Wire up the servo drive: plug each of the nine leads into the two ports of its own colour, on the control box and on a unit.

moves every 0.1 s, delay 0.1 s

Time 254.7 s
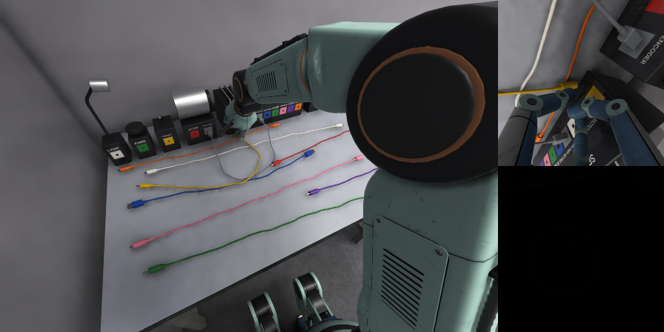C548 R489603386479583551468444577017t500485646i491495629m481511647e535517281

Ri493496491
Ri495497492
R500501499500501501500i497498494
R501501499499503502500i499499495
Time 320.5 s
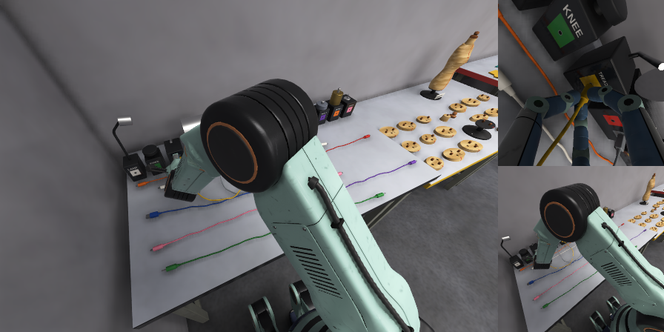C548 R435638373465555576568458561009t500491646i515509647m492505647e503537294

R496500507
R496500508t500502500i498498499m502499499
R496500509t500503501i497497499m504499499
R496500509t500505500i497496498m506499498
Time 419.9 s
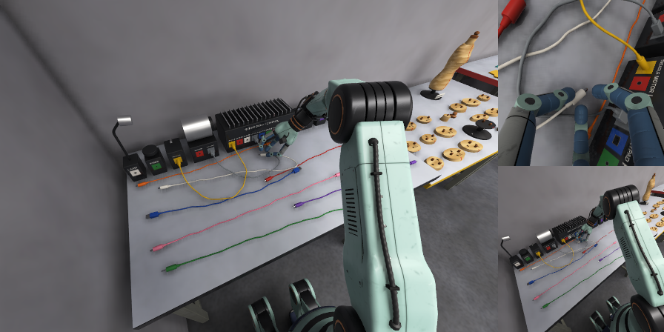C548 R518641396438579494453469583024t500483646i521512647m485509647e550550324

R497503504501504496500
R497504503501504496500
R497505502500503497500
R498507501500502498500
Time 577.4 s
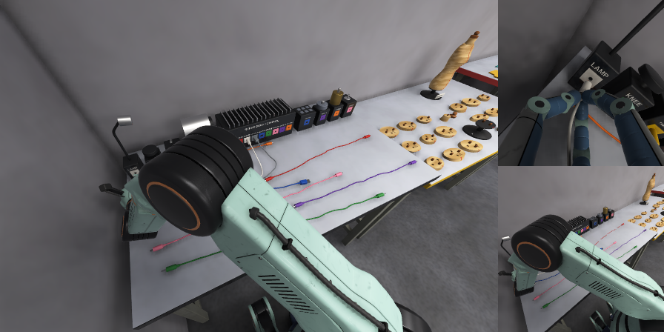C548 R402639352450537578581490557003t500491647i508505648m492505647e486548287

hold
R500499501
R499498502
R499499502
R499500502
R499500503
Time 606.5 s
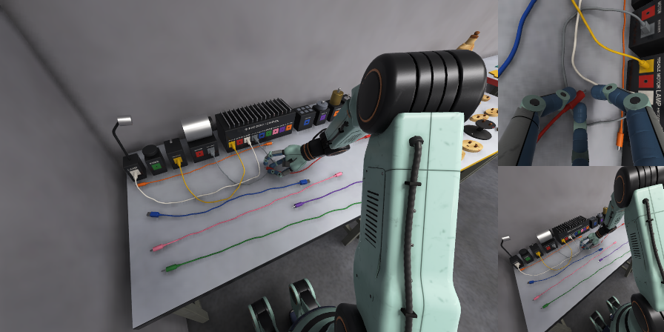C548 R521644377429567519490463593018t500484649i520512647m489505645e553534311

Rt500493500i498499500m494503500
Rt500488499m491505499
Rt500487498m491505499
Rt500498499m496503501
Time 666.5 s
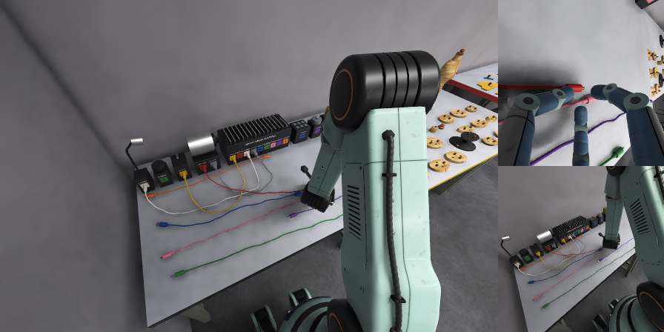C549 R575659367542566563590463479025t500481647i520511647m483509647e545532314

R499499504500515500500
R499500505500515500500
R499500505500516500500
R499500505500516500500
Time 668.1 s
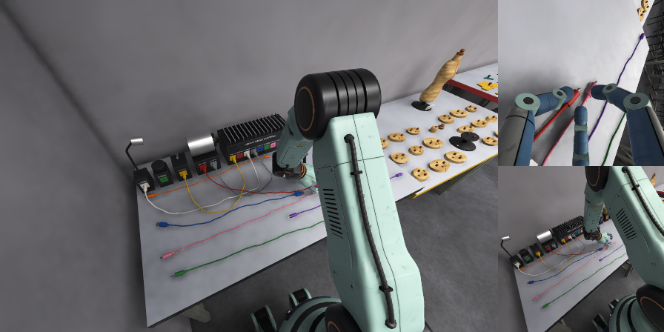C549 R574659372572566522556463426025t500481647i520511647m483509647e535541320

hold
R501501500500501500500
R501503500
R501504500500501499500
R502504500
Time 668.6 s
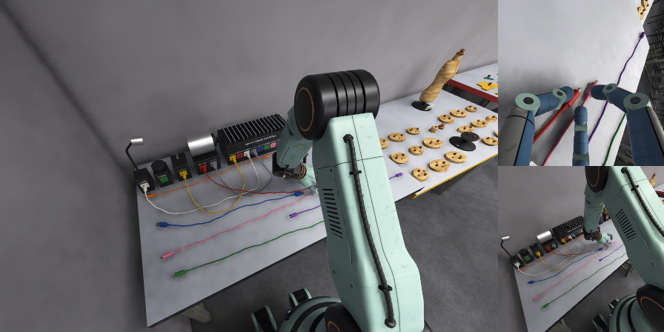C549 R575660372572566521555463426025t500481647i520511647m483509647e535541320

R502505500
R502505501
R501505501
hold
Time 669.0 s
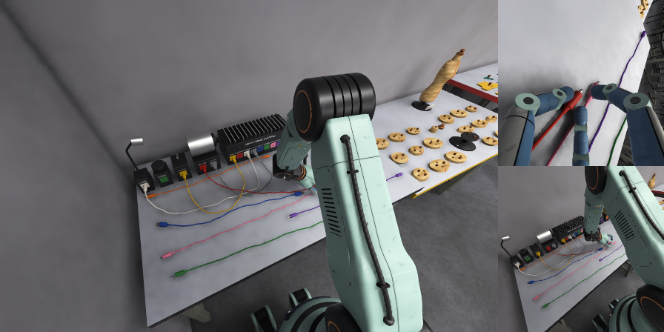C549 R576662372573565520555462425025t500481647i520511647m483509647e535543322

R500501500
hold
hold
hold
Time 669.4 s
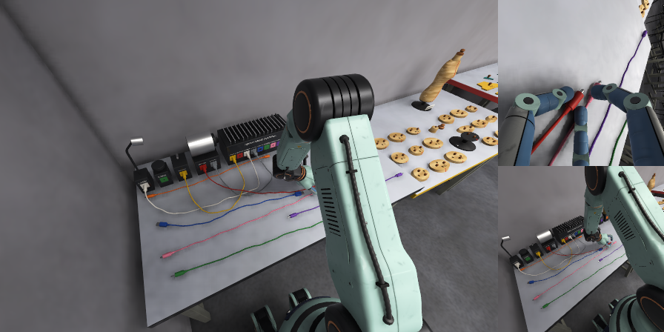C549 R576663372573565521555462425025t500481647i520511647m483509647e535544322

hold
Rt500506500m503498500
hold
hold
hold
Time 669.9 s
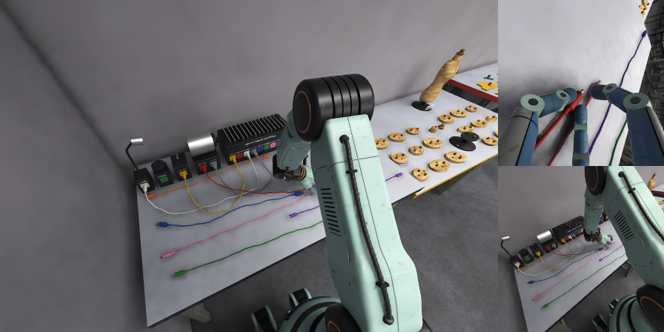C549 R576663372573565521555462425020t500486647i520511647m486508647e535543322

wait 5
R500501500
R500502500
R500502500
R500502500
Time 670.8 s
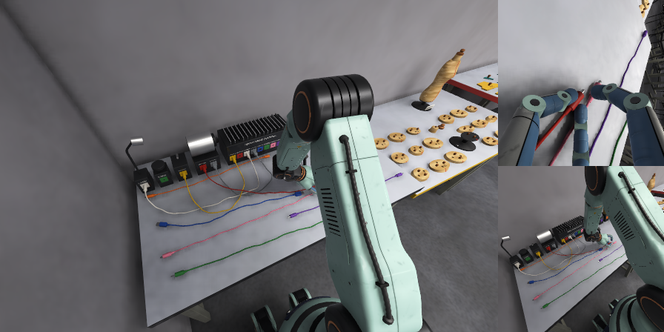C549 R576663372573565521555462425019t500487647i520511647m486508647e535544322

Rt500499499m501500499
Rm501499499
hold
Rm500498499
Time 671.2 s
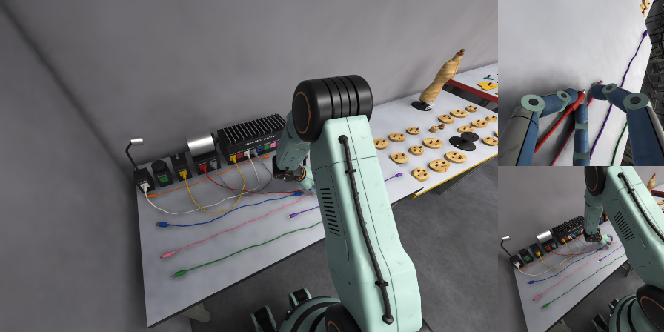C549 R576664372573565521555462425019t500486646i520511647m487508646e535544322

Rt500501501
Rt500502501m499498500
hold
R500498500
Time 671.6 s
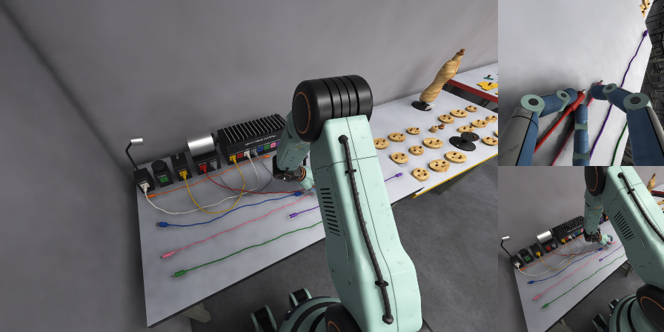C549 R576664372573565521555462425019t500486647i520511647m487508646e535544322

R499495500
R498492499
R493492497
R489494496
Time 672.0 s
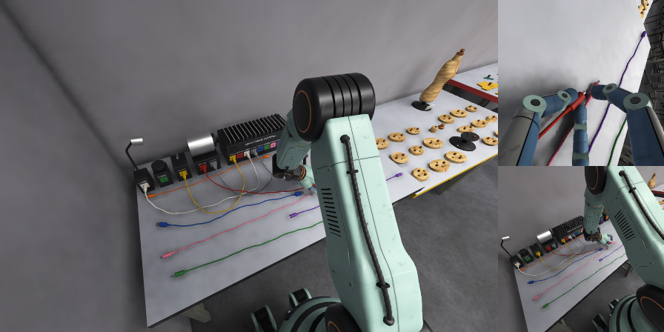C549 R575662372573565521555462425019t500486647i520511647m486507647e534542321

R487496495
R487497493
R487498493
R486498494499500500500
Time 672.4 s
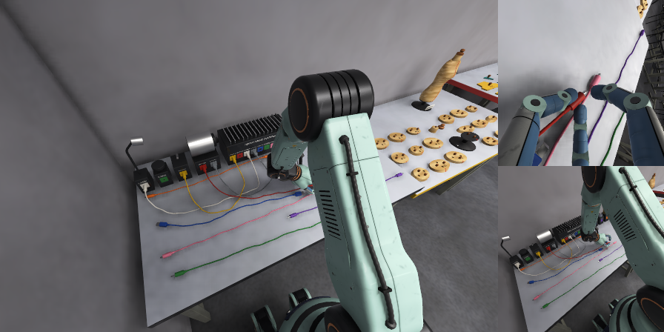C549 R570660370573565521555462425019t500486647i520511647m486507647e532541319

R486499494
R487500493500499500500
R487501494
R487500494500499500500
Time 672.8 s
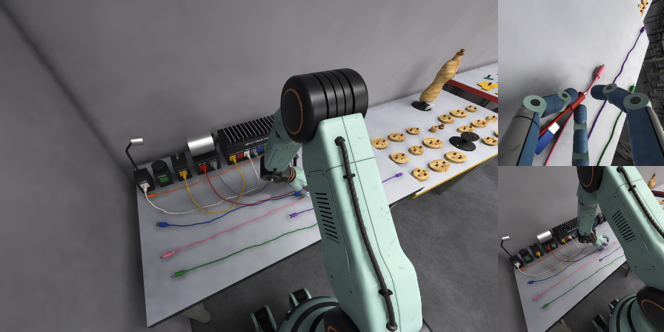C549 R564659367573565521556462426019t500486647i520511647m486507647e528540317

R487500494
R486500494
R486500494500499500500
R487499494
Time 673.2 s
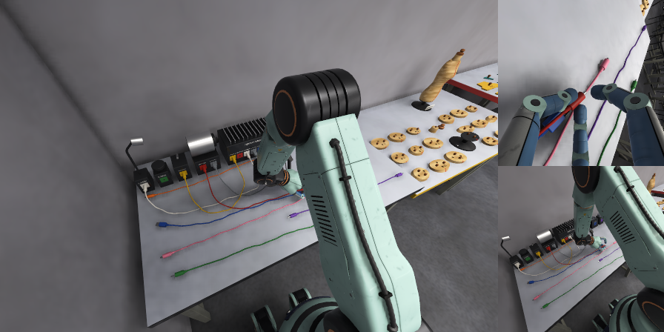C549 R558659364572565522556462427019t500486647i520511647m486507647e525539316

R487499494499499501500
R486500494499499501500
R487501494500499500500
R489501495
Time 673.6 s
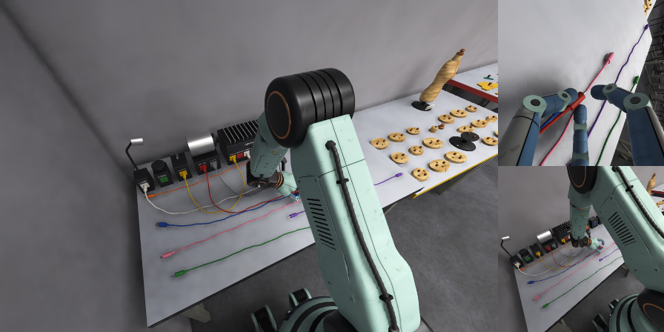C549 R552659361572566523558462428019t500486647i520511647m486507647e522539314

R494502498
R500504501
R503503501
R503501501
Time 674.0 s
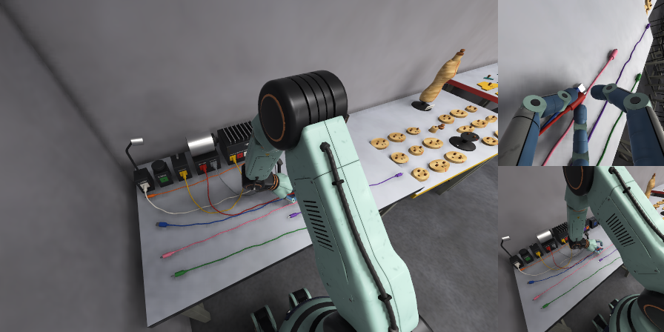C549 R549660360572566523558462428019t500486647i520511647m486507647e520540314

hold
R501501500
hold
hold
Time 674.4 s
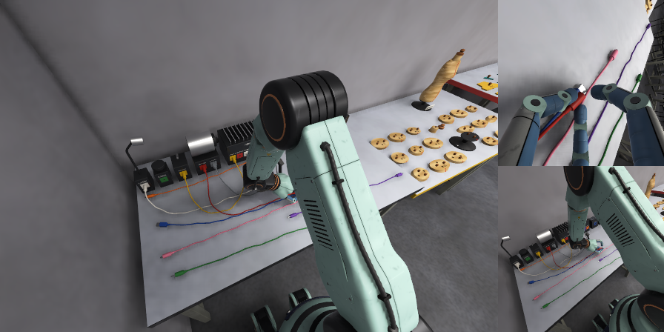C549 R550660361572566523558462428019t500487647i520511647m486507646e520540314

hold
R501500500
R502501500
R502502500
R502502500
hold
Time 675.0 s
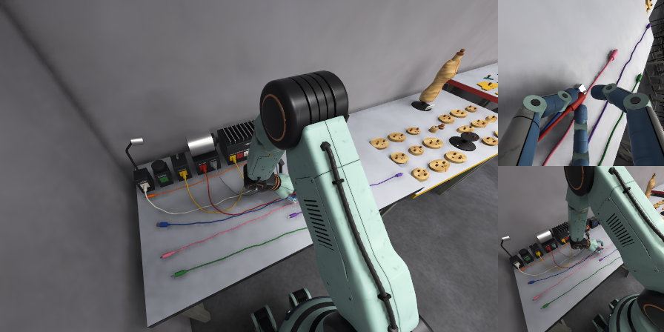C549 R550661361572566523558462428019t500487647i520511647m486508646e521540314

Rt500499499m500500501
hold
Rt500498499m501500501
Rt500494499i498499500m499500500
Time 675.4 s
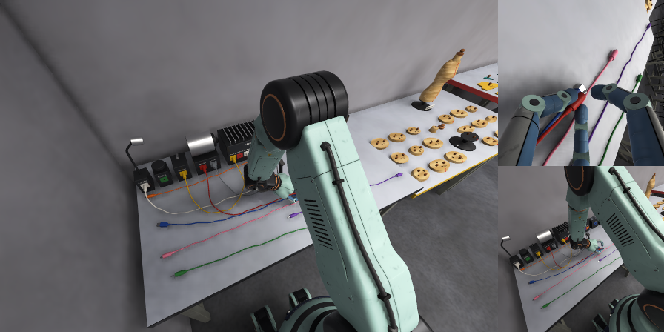C549 R551661361572566523558462428020t500486646i520511647m486508647e521540315

Rt500492499m498500499
Rt500493500
Rt500500501
Rt500503501
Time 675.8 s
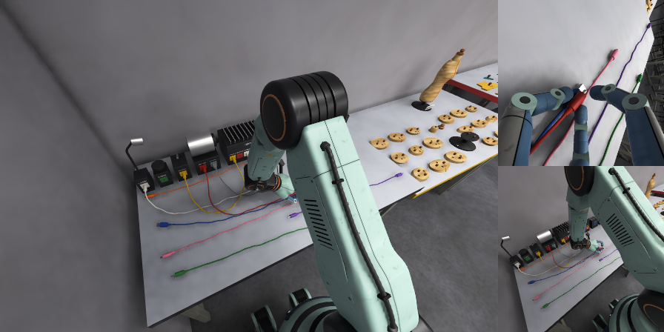C549 R551661360572566523558462428024t500479645i518511647m485508647e521540315

Rt500504501m501500500
Rm501500500
hold
hold
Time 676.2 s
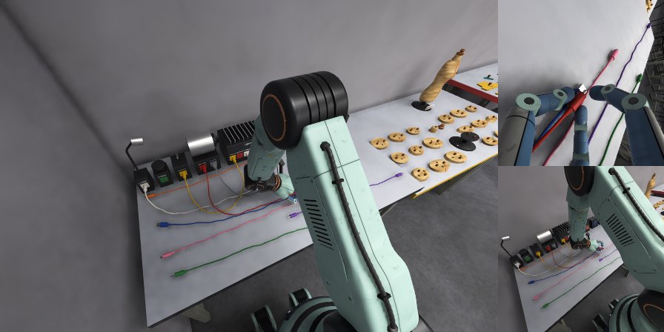C549 R551661360572566523558462428022t500482647i518510647m485509646e521540315

hold
hold
R499500500500499499500
R497500499501499498500
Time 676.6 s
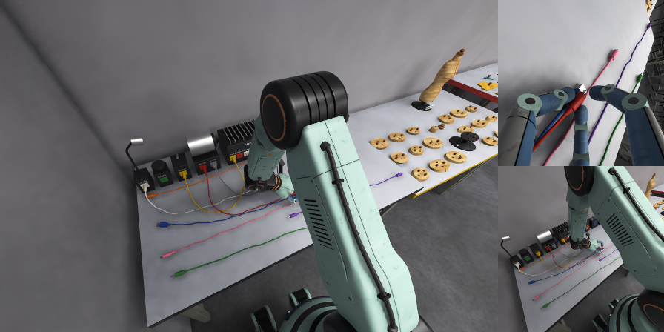C549 R551661360572566523558462428021t500482647i518510647m485508646e521540315

R495501498501500497500
R493502498501500497500
R493502498501500497500
R493501498502500496500
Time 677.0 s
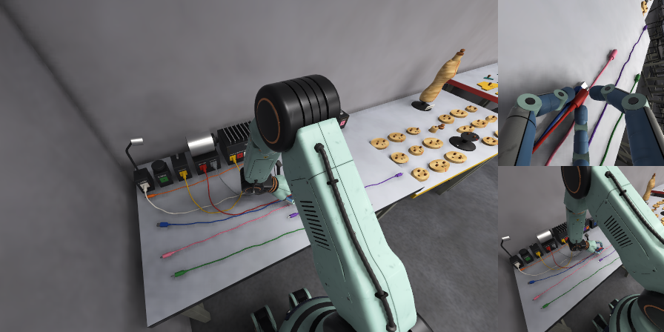C549 R549661360574563525557461428021t500482647i518510647m485508646e518542315

R493502498502500495500
R494502498502500495500
R495502499501500496500
R496502499501500497500
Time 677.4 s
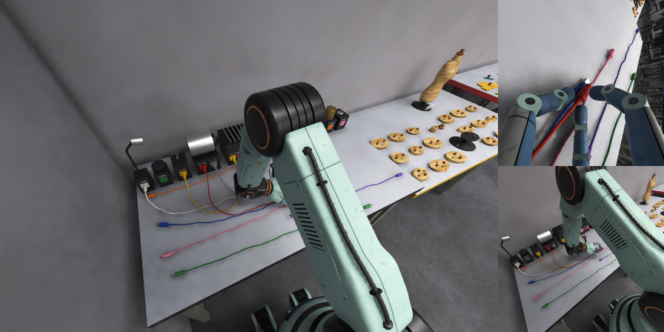C549 R546662359578557526555459427021t500482647i518510647m485508646e514545316

R498501499501500498500
hold
R499500500
hold
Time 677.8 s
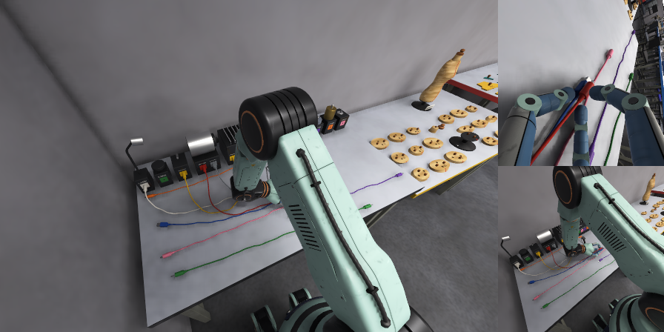C549 R545662359580554527553458426021t500482647i518510647m485508646e512547316

hold
Rt500504500i497498500m503498500
hold
hold
hold
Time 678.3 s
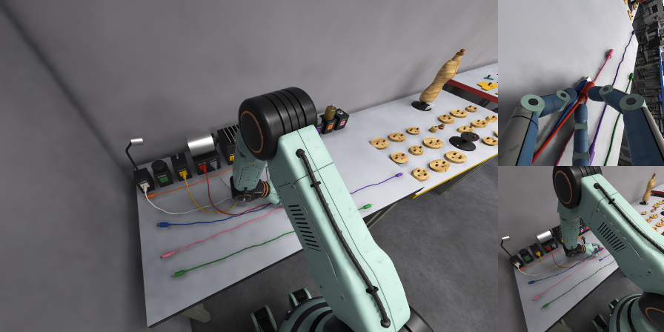C549 R545662359580554527553458426015t500486647i516509647m488507646e512547316

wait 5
R500501499
hold
R500501500
R500502500
hold
